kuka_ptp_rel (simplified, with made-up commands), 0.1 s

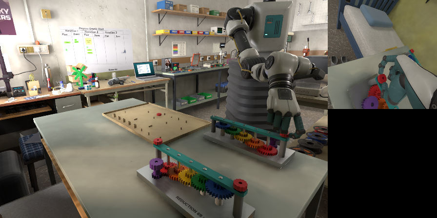R joints 40 -6 62 -17 -66 18, 653 -206 907, 0 -2 -100, 97 -25 0, 5, tips 6 33 107, 29 60 108, 6 45 71, -10 42 62, -21 40 56. Torso joints 405. Base. Camera 1184 -528 1160, -95 -4 -30, -4 100 -3

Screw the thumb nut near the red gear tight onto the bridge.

PTP_REL {A1 0.03, A2 0.00, A3 -0.06, A4 0.00, A5 0.03, A6 0.01}
GRIP(0.0)
SET_index({index_x -2.4, index_y 0.3, index_z 0.1})
